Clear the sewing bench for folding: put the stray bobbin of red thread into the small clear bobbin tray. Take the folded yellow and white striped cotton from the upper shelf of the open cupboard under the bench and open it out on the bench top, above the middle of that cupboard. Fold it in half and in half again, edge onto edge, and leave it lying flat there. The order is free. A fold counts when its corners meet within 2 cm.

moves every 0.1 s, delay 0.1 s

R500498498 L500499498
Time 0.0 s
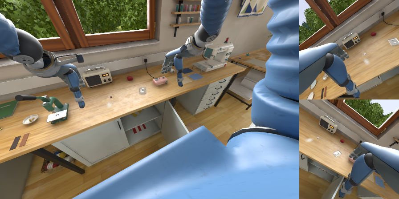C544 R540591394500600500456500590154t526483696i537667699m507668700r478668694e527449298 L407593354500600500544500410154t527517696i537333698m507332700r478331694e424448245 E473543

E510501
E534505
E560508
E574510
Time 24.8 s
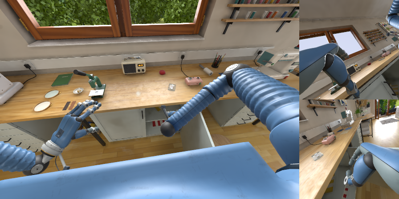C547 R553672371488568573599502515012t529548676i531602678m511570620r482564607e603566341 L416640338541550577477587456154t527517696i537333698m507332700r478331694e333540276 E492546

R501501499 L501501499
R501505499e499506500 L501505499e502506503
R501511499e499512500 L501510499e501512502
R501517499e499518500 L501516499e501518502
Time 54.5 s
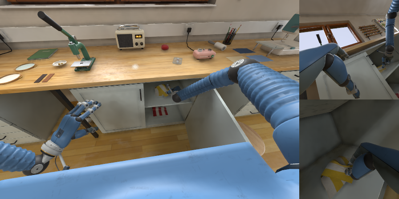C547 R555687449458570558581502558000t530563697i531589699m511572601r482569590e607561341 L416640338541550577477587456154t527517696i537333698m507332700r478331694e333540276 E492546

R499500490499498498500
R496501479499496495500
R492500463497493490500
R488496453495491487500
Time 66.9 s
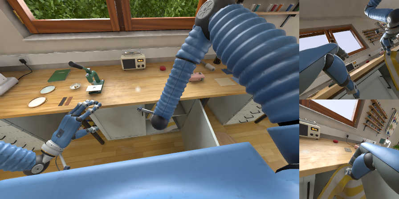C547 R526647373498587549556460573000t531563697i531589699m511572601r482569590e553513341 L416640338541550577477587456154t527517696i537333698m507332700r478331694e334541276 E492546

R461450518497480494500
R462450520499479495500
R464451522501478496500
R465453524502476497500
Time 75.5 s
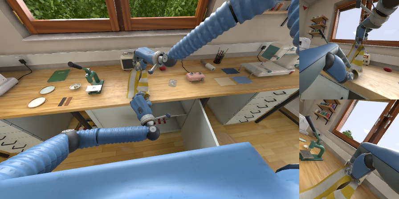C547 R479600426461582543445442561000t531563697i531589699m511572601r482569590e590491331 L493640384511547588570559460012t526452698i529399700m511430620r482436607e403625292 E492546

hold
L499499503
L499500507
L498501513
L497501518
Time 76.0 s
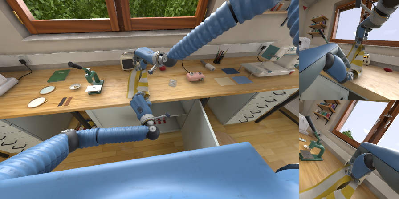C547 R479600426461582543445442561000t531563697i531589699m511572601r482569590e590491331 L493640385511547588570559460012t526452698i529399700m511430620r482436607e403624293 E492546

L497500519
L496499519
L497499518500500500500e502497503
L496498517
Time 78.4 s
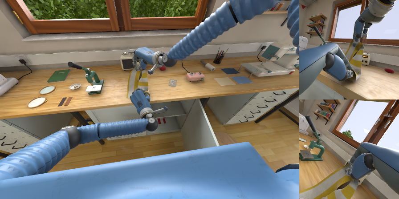C547 R479600426461582543445442561000t531563697i531589699m511572601r482569590e590491331 L492641397511547588570559460000t527442698i530412701m511430620r482436607e404622295 E492546

Lt500495500i501506499
Lt499494500i500505499
Lt500490497i501511497m500500498r500500498
Lt502477492i504525491m500501495r500500495
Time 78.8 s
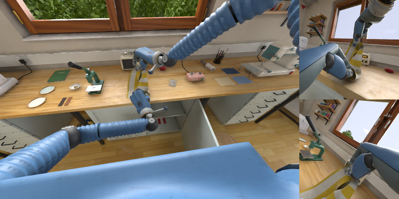C547 R479600426461582543445442561000t531563697i531589699m511572601r482569590e590491331 L492641397511547588570559460000t526440699i531414701m511430620r482436607e404622295 E492546

Lt504466486i507536484m500501495
Lt504465486i507536484m500501495r500500495
Lm500500495r500500495
Lm500500495r500499495
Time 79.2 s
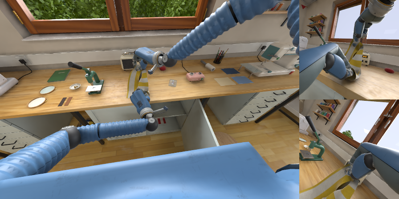C547 R479600426461582543445442561000t531563697i531589699m511572601r482569590e590491331 L492641397511547588570559460000t527439698i530416701m511431614r482435601e404622295 E492546

Lm500500495r500499496
Lm500500495r500499496
Lm500500495r500499496
Lm500500495r500499496
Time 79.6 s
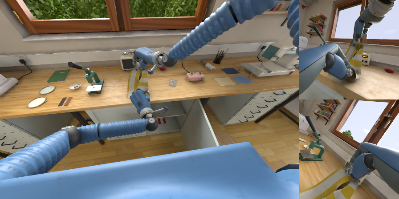C547 R479600426461582543445442561000t531563697i531589699m511572601r482569590e590491331 L492641397511547588570559460000t527439698i530416701m511430607r482434595e404622295 E492546

R505501495501499500500 L499496497500502502500m500499496r500498497
R513505490502498501500 L498493494501504504500m500498498
R526511483504497502500e537524504 L497487491501507507500m500498499r500498499
R536515476505496503500e551531503 L496483488501510509500
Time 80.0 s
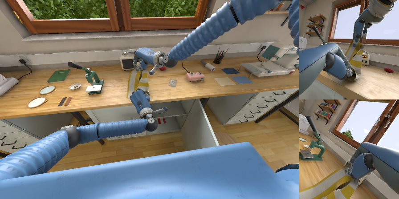C547 R480600425461581543445442560000t531563697i531589699m511572601r482569590e592491331 L492641397511547588568560459000t527439698i530416701m511429602r482432591e403621296 E492546

R544516471506497504500 L496480485501512511500
R547515467505497505500 L496479483501513513500
R548514465505498506500 L497479482501514513500
R548512464504499507500 L497479481501514513500
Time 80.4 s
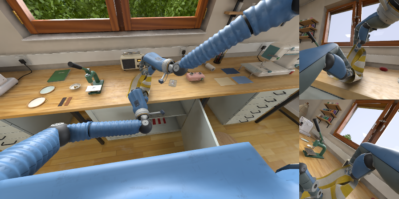C547 R493605417457577547446436554000t531563697i531589699m511572601r482569590e608498330 L491635393516548586556568452000t527439698i530416701m511428602r482431590e393616297 E492546

R548510464504500507500 L498479480502514513500e463476499
R548510463504501508500 L498479479502514513500
R547510463504501509500 L500481476502514512500
R547511462505501510500 L501481475503514512500t504466487
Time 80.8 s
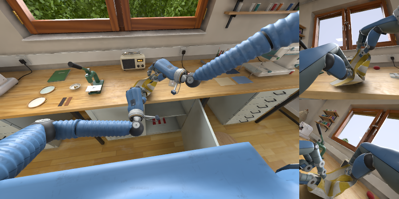C547 R508608406452570552451429550000t531563697i531590699m511572601r482569590e626507325 L490629387522549584537576446000t526439698i530416701m511428602r482431590e381608297 E492546

R546513462506501510500 L502482473503514512500
R546516461506500510500 L503483472504514512500
R543518460506499509500 L504483471504514512500e472474496
R540519457505498507500 L504484470503514512500e473474495
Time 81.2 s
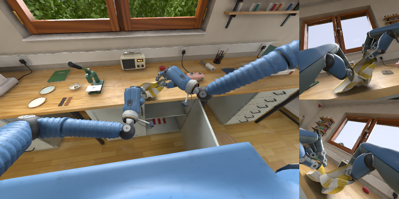C547 R522612395446561557460421546000t531563697i531590699m511572601r482569590e643519318 L491624379527550582518581445000t526439698i530416701m511428602r482431590e371599297 E492546

R535517454 L504484470503514512500e474473495
R530514451501498501500 L505483470503514512500e474471496
R524509447498499497500 L505483470504514512500e475470496
R520504446496501494500 L505483470504514512500e476469496
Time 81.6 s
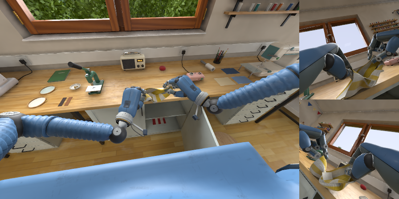C547 R534618381441555560464416541000t531563697i531590699m511572601r482569590e654528309 L493619369533551580498585447000t525438698i530416701m511428602r482431590e362591296 E492546

R514500450495502492500 L504485473503513511500e479472495
R509496458495502493500 L503488478502511509500
R504496472495501494500 L502492486501507506500
R501497484497500497500 L501495493
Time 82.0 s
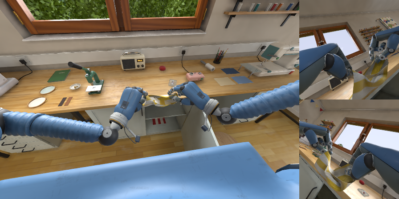C547 R540619366447561559459421545000t531563697i531590699m511572601r482569590e663526298 L495614361537552577480585452000t525438698i530416701m511428602r482431590e355582295 E492546

hold
hold
hold
L499498498
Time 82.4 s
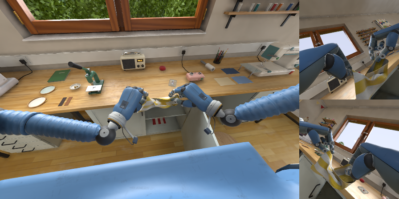C547 R541619362449564557458423548000t531563697i531590699m511572601r482569590e664524295 L495614359538553576476585453000t525438698i530416701m511428602r482431590e354580294 E492546

hold
hold
hold
R499498499
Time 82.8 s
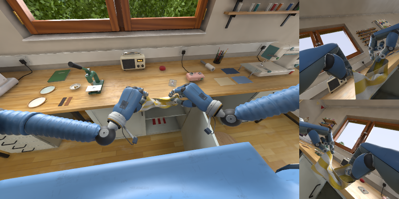C547 R541619362448564557457423548000t531563697i531590699m511572601r482569590e664524295 L495613359538553576476585453000t525438698i530416701m511428602r482431590e354580294 E492546

hold
hold
R499498499
hold
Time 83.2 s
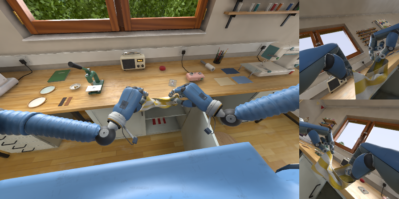C547 R540619362448564557457423548000t531563697i531590699m511572601r482569590e664524295 L495613359538553576476585453000t525438698i530416701m511428602r482431590e354580294 E492546

hold
hold
hold
hold
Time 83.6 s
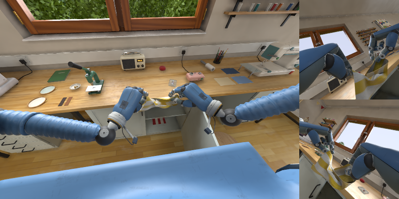C547 R540619362448564557457423548000t531563697i531590699m511572601r482569590e664524295 L495613359538553576476585453000t525438698i530416701m511428602r482431590e354580294 E492546

hold
hold
hold
hold
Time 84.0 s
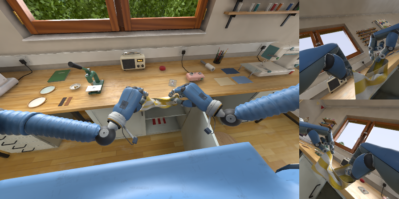C547 R540619362448564557457423548000t531563697i531590699m511572601r482569590e664524295 L495613359538553576476585453000t525438698i530416701m511428602r482431590e354580294 E492546

hold
hold
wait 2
Rt498514494i502485494m500500503r500498503
Rt497488500i498510500m500499505r500498508
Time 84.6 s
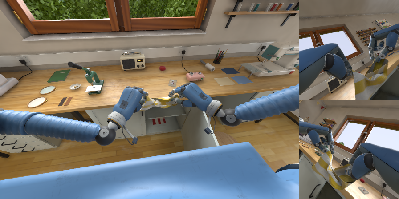C547 R540619362448564557457423548000t531563697i531590699m511572601r482569590e664524295 L495613359538553576476585453000t525438698i530416701m511428602r482431590e354580294 E492546

Rt496468502i496528501m500498515r500496514
Rt496464502i495532502m500499508r500497511
Rt498477501i497521501r500498507
Rm499500504r500500503
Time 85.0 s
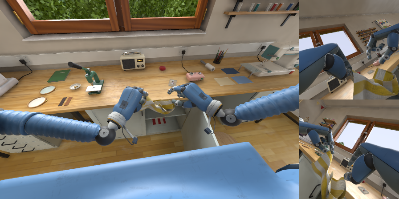C547 R540619362448564557457423548031t527536698i527615700m511570613r482565604e664524295 L495613359538553576476585453000t525438698i530416701m511428602r482431590e354580294 E492546

Rt500499500m499499507
Rm500500504
Rm500500503
hold
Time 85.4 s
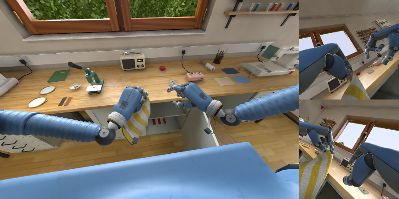C547 R540619362448564557457423548042t526528698i526622700m511570618r482565607e664524295 L495613359538553576476585453000t525438698i530416701m511428602r482431590e354580294 E492546

hold
hold
hold
Ri500499500
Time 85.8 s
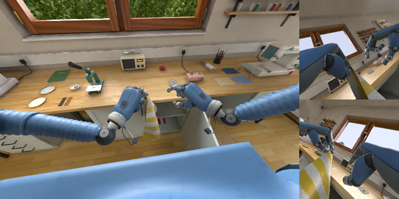C547 R540619362448564557457423548042t526528698i526622700m511570620r482565607e664524295 L495613359538553576476585453000t525438698i530416701m511428602r482431590e354580294 E492546

hold
R501499499
R511502498501501501500
R524507498502501502500e514512482
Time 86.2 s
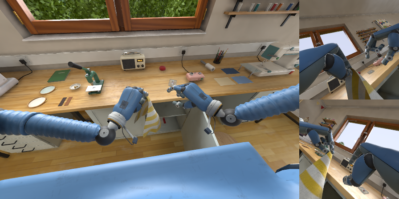C547 R540619362448564557457423548042t526528698i527622700m511570620r482565607e664524295 L495613359538553576476585453000t525438698i530416701m511428602r482431590e354580294 E492546

R534511497503502502500
R540513497504502503500
R540514497504502503500
R540513498504502503500
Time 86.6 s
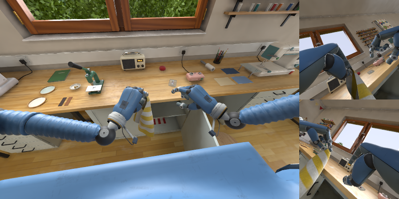C547 R549622362448561560460421546042t526528698i527622700m511570620r482565607e669528288 L495613359538553576476585453000t525438698i530416701m511428602r482431590e354580294 E492546

R540513498504502503500
R541513498503503503500
R541514498503503503500
R541514498503503503500e508514485
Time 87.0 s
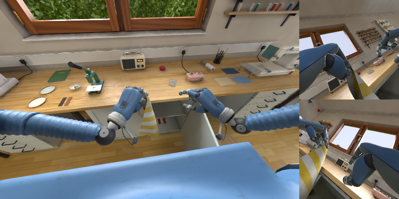C547 R562626361447556563464417543042t526528698i527622700m511570620r482565607e673532281 L495614359538553576476585453000t525438698i530416701m511428602r482431590e354580294 E492546

R540514497504502502500e508513485
R541513497504503502500
R541513497504503503500
R540513498503503503500
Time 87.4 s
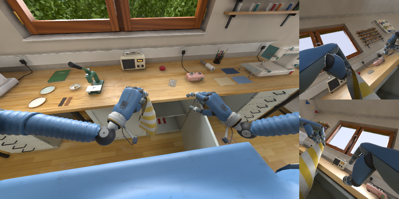C547 R575630361446552567468414540042t526528698i527622700m511570620r482565607e676536276 L495614359538553576476585453000t525438698i530416701m511428602r482431590e354580294 E492546

R535511498503502502500
R528509498502502502500
R518505499
hold
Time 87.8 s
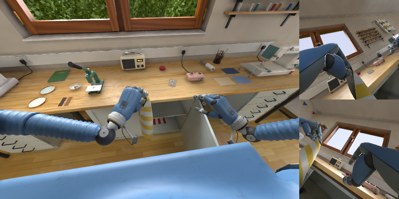C547 R587634360446547570471412538042t526528698i527622700m511570620r482565607e677540272 L495613359538553576476585453000t525438698i530416701m511428602r482431590e353580294 E492546

hold
hold
hold
hold
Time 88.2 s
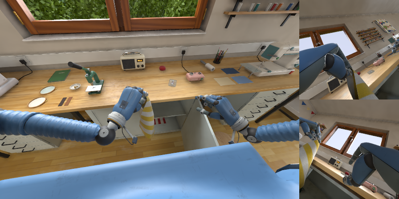C547 R589635360446547570472412538042t526528698i527622700m511570620r482565607e677541271 L495613359538553576476585453000t525438698i530416701m511428602r482431590e353580294 E492546

hold
hold
hold
hold
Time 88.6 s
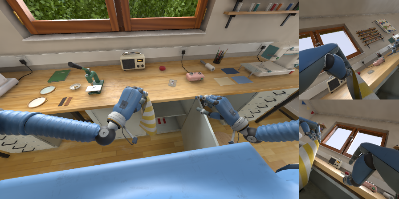C547 R589635360446547570472412538042t526528698i527622700m511570620r482565607e677541271 L495613359538553576476585453000t525438698i530416701m511428602r482431590e353580294 E492546

hold
hold
hold
hold
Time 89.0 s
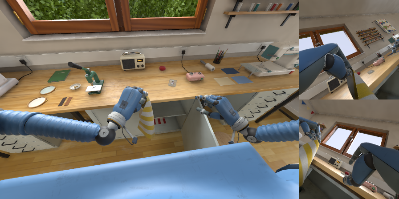C547 R589635360447547570472412538042t526528698i527622700m511570620r482565607e677541271 L495613359538553576476585453000t525438698i530416701m511428602r482431590e353580294 E492546

hold
hold
hold
hold
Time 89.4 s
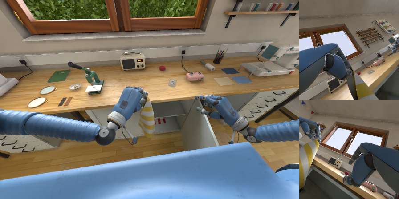C547 R589635360447547570472412538042t526528698i527622700m511570620r482565607e677541271 L495613359538553576476585453000t525438698i530416701m511428602r482431590e353580294 E492546

hold
hold
hold
hold
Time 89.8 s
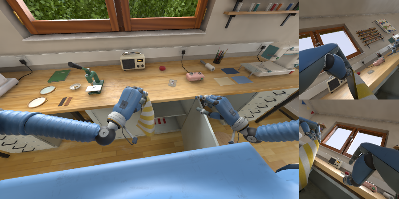C547 R589635360447547570472412538042t526528698i527622700m511570620r482565607e677541271 L495613359538553576476585453000t525438698i530416701m511428602r482431590e353580294 E492546

hold
hold
hold
hold
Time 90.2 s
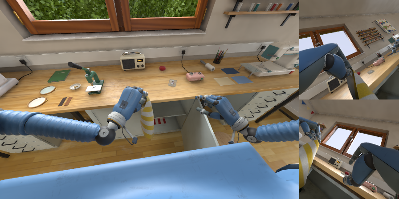C547 R589635360447547570472412538042t526528698i527622700m511570620r482565607e677541271 L495613359538553576476585453000t525438698i530416701m511428602r482431590e353580294 E492546

hold
hold
hold
hold
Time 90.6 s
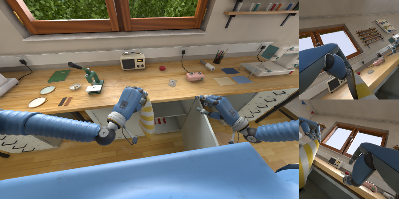C547 R589635360447547570472412538042t526528698i527622700m511570620r482565607e677541271 L495613359538553576476585453000t525438698i530416701m511428602r482431590e353580294 E492546

hold
hold
hold
hold
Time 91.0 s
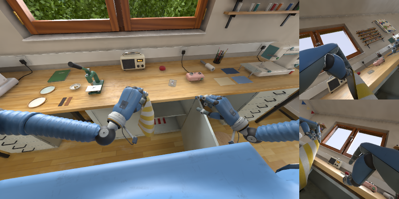C547 R589635360447547570472412538042t526528698i527622700m511570620r482565607e677541271 L495613359538553576476585453000t525438698i530416701m511428602r482431590e353580294 E492546

hold
hold
hold
hold
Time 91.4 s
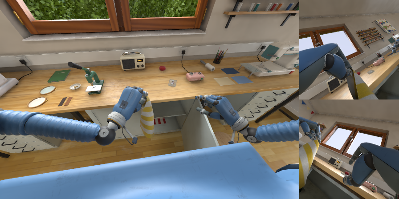C547 R589635360447547570472412538042t526528698i527622700m511570620r482565607e677541271 L495613359538553576476585453000t525438698i530416701m511428602r482431590e353580294 E492546

hold
hold
hold
hold
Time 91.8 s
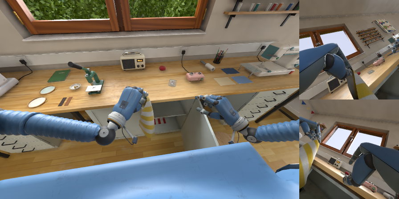C547 R589635360447547570472412538042t526528698i527622700m511570620r482565607e677541271 L495613359538553576476585453000t525438698i530416701m511428602r482431590e353580294 E492546

hold
hold
hold
hold
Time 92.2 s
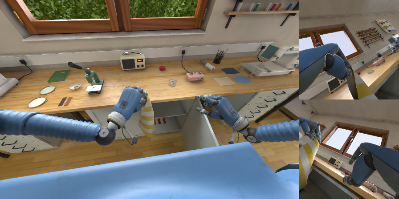C547 R589635360447547570472412538042t526528698i527622700m511570620r482565607e677541271 L495613359538553576476585453000t525438698i530416701m511428602r482431590e353580294 E492546

hold
hold
hold
hold
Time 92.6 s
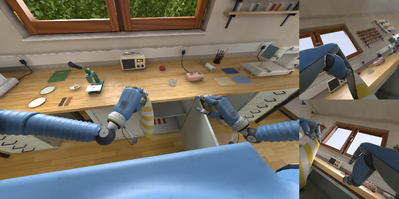C547 R589635360447547570472412538042t526528698i527622700m511570620r482565607e677541271 L495613359538553576476585453000t525438698i530416701m511428602r482431590e353580294 E492546

hold
hold
hold
hold
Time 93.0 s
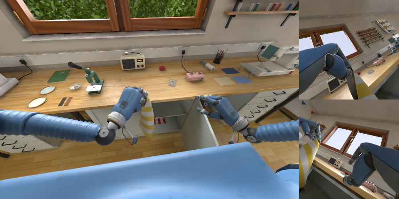C547 R589635360447547570472412538042t526528698i527622700m511570620r482565607e677541271 L495613359538553576476585453000t525438698i530416701m511428602r482431590e353580294 E492546

hold
hold
hold
hold
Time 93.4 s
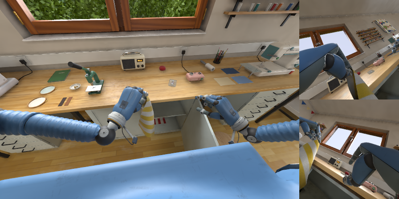C547 R589635360447547570472412538042t526528698i527622700m511570620r482565607e677541271 L495613359538553576476585453000t525438698i530416701m511428602r482431590e353580294 E492546

hold
hold
hold
hold
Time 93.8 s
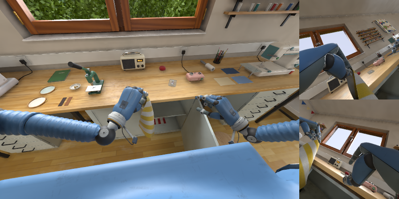C547 R589635360447547570472412538042t526528698i527622700m511570620r482565607e677541271 L495613359538553576476585453000t525438698i530416701m511428602r482431590e353580294 E492546

hold
hold
hold
hold
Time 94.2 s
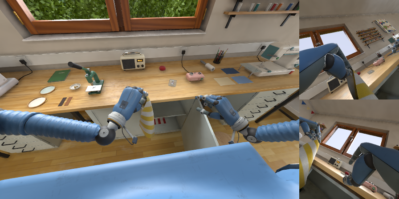C547 R589635360447547570472412538042t526528698i527622700m511570620r482565607e677541271 L495613359538553576476585453000t525438698i530416701m511428602r482431590e353580294 E492546

hold
hold
hold
hold
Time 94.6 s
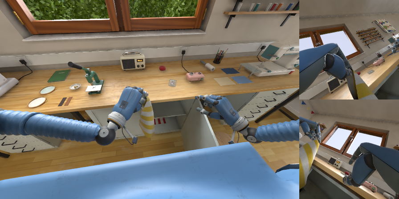C547 R589635360447547570472412538042t526528698i527622700m511570620r482565607e677541271 L495613359538553576476585453000t525438698i530416701m511428602r482431590e353580294 E492546

hold
hold
hold
hold
